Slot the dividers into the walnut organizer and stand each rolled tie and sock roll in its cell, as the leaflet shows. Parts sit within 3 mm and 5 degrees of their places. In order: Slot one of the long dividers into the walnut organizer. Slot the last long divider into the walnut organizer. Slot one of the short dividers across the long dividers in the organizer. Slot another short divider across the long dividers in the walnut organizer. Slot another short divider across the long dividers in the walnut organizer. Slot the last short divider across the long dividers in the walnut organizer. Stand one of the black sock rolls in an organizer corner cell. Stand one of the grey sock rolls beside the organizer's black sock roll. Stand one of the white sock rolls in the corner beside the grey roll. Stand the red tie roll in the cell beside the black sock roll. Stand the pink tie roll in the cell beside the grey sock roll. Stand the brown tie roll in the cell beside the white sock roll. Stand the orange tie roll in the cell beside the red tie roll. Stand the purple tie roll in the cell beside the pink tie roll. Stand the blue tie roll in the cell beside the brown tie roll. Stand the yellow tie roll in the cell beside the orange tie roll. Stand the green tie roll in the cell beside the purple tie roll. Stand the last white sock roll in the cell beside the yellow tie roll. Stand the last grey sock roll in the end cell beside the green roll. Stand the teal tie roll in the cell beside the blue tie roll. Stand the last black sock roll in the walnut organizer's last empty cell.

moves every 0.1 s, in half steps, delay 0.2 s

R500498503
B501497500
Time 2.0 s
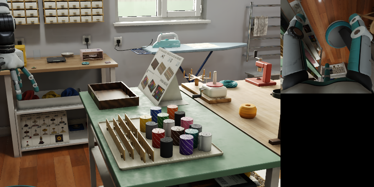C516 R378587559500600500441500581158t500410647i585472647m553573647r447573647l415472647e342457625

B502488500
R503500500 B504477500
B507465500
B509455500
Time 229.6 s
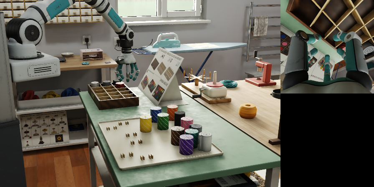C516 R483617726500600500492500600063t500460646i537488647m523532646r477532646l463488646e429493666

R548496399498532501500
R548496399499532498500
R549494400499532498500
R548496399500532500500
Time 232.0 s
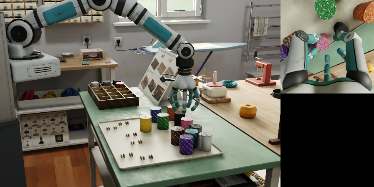C516 R549620600500600500597500525063t500460646i537488647m523532646r477532646l462488646e461503604

R503504490
hold
R496498501500500500500
hold
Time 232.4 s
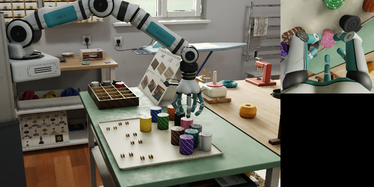C516 R552623595500600500597500524063t500460646i537488647m523532646r477532646l462488646e463509601

hold
R498504504
R499512506
R499518506
R498520504
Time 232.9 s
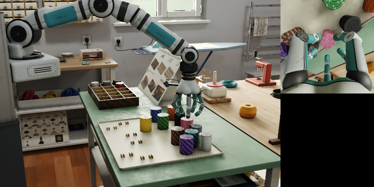C516 R551624595500600500597500524063t500460646i537488647m523532646r477532646l462488646e463510601

R497518502
R497516502
R498514501
R498512501
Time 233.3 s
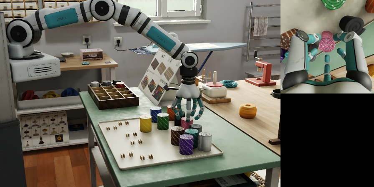C516 R551629596500600500597500524063t500460646i537488647m523532646r477532646l462488646e464513601

R497506500
hold
hold
hold
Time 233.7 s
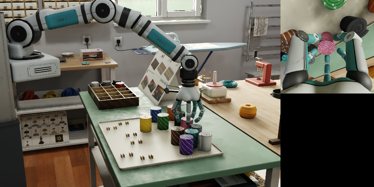C516 R552631596500600500597500524063t500460646i537488647m523532646r477532646l462488646e465515601

hold
hold
R497498502
R495498504
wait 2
R498496501i499500500
Rt500503500i496501500m498497500r502498500l504501500
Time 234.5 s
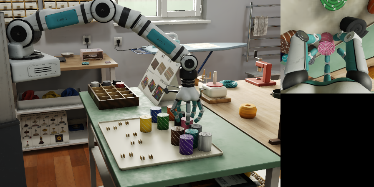C516 R551631596500600500597500524063t500460646i537488647m523532646r477532646l462488646e464515602

Rt500507500i493502500m496494500r504495500l507502500
Rt500510500i490503500m494492500r506492500l510503500
Rt500511500i490503500m493491500r506491500l499500500
Rt500504501i498501500m499499500r502497501l497499500
Rt500502498i495502497m497496497r503496497l507503497
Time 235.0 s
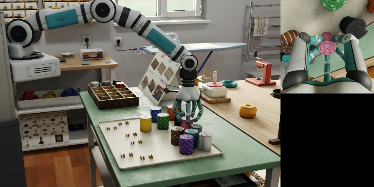C516 R551631596500600500597500524050t500468647i530490647m519526647r480527647l468489647e464514602

Rt500507496i490504495m494491495r507491495l514505496
Rt500511494i485505492m491487493r510487492l517506493
Ri485505493l515505494
Rt500509496
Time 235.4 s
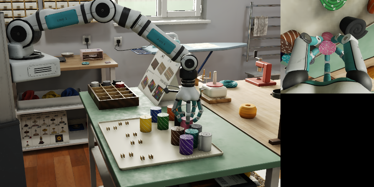C516 R551631596500600500597500524048t500468646i529491647m519525646r481527646l468490646e464515602

hold
hold
Rr509488494
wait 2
R497474500
R497450500
R495426504
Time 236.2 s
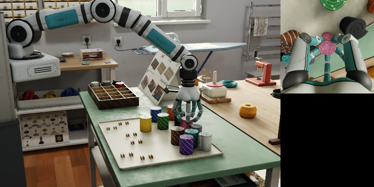C516 R551631596500600500597500524048t500469646i529491646m519525646r481527646l469490646e464515602

R488416511498498501500
R475420538500490500500
R458438565500480500500
R445464584500474500500
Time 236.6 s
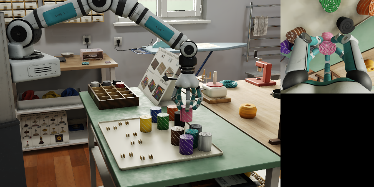C516 R550615598500600500597500526048t500469646i529491646m518525646r481527646l469490646e461505602

R438484592500474500500
R436494593501474502500
R436494593501474502500
R437496594500474500500
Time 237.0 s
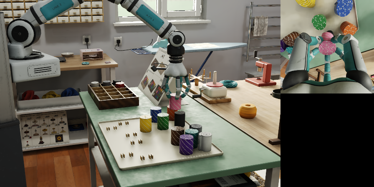C516 R538609616501600500590499543048t500469646i529491646m519525646r481527646l469490646e454490610

R437496594500474500500
R439496593501474502500
R439498593501474502500
R438498592501474502500
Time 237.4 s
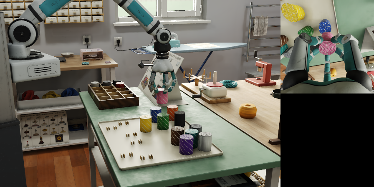C516 R525608636501600500580500560048t500469646i529491646m519525646r481527646l469490646e447482620

R438496592500474500500
R438496592500474500500
R436498593501474502500
R437498594501474502500i486506494m492488495r509487494l514505495
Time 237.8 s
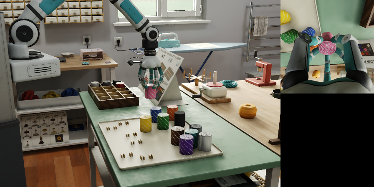C516 R511608657500600500567500575048t500469646i529491646m519525646r481527646l469490646e441477629

R436498593500474500500
R438496592500474500500
R440498591501474502500
R441498589501474502500
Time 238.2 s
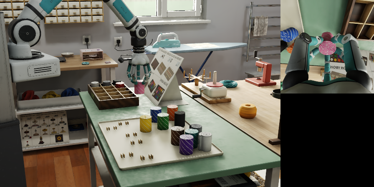C516 R497608677500600499551500586047t500469646i529491646m519525646r481527646l469490646e434475639

R440498591503474500500
R438498592503474500500
R438500592500474500500
R439500593500474500500
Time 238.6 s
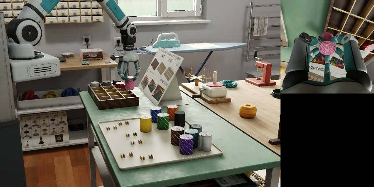C516 R484608697500600500533500595047t500469646i529491646m519525646r481527646l469490646e428475648

R439502593501474502500
R438500592503474500500
R438500589503474500500
R439498586501474502500
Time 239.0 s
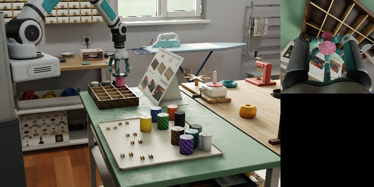C516 R470609718500600499513501599047t500469646i529491646m519525646r481527646l469490646e422478658

R442502584500474500500
R449512573502474499500
R457522560501476502500
R470532541501484502500
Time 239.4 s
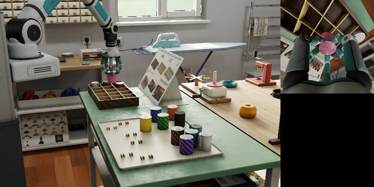C516 R457610737500600499494501600047t500469646i529491646m519525646r481527646l469490646e416483667

R485542523
R494542509
R497538500
R499532496
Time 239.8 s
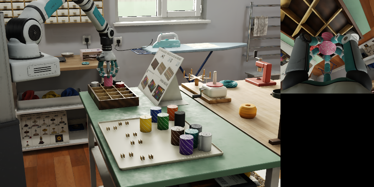C516 R452618746500600499484501599047t500469646i529491646m519525646r481527646l469490646e414491674

R500526497
R500514497
hold
hold
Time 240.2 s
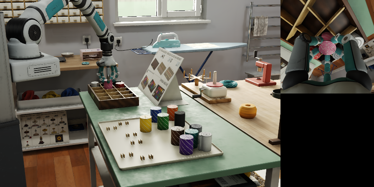C516 R452625746500600499484500599047t500469646i529491646m519525646r481527646l469490646e416495677

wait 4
R502496496i487506494m491489494r510487493l514506495
hold
hold
hold
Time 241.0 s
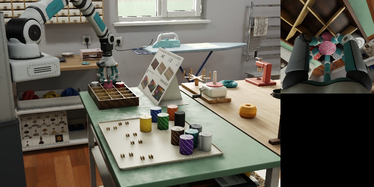C516 R452625746500600500484500599047t500469646i529491646m519525646r481527646l469490646e416496677

R500500497
R500504497
R500508497
R500510497
R500510497
